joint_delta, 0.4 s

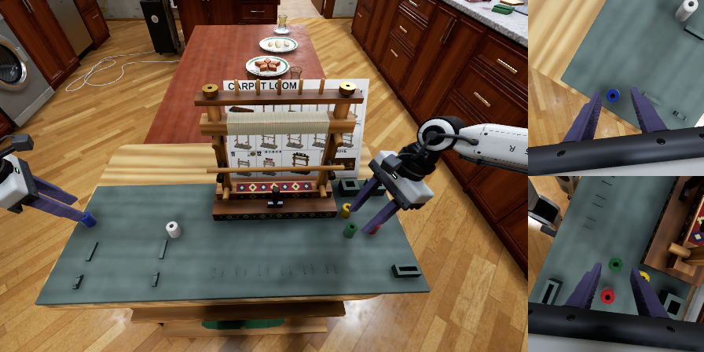R joints 84 51 -106 87 -74 64 103, 472 -241 86, -8 30 -95, 96 28 0, 52. L joints 81 73 -101 79 -76 58 -49, 492 473 103, 20 -21 -96, -75 -66 -1, 52. Torso joints 406. Base. Head 0 49. Camera 148 0 612, 66 0 -75, 0 -100 0

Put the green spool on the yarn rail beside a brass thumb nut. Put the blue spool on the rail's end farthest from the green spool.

L476506498479520470514500
